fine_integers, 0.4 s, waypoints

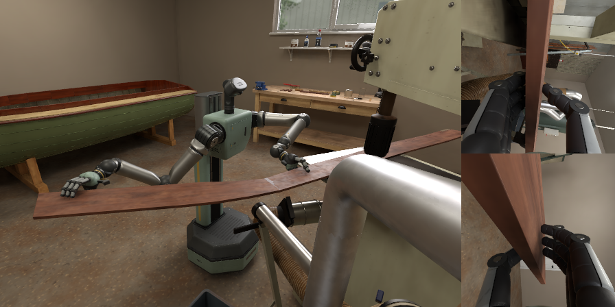R -87 -910 926, 35 -93 -12, 4 -11 99, 9, tips 0 -14 144, 23 13 145, 0 13 146, -23 13 146. L 608 -106 926, 91 -39 -14, 13 -6 99, 9, tips 0 15 144, 23 -12 146, 0 -12 146, -23 -12 147. Camera 946 -1259 1496, -53 76 -38, 82 58 2
-8709,-91007,92649,16690,3022,2748,903,0,-1362,14400,2303,1286,14515,0,1311,14563,-2303,1330,14564,60751,-10589,92585,14959,9855,8526,901,0,1486,14438,2303,-1166,14645,0,-1185,14583,-2303,-1172,14658

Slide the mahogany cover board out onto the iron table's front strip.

-10699,-90811,92614,16706,3006,2742,1453,0,-1749,14413,2303,1671,14531,0,1692,14571,-2303,1809,14575,58086,-11181,92515,14992,9832,8516,1437,0,1742,14404,2303,-1653,14661,0,-1681,14592,-2303,-1658,14671
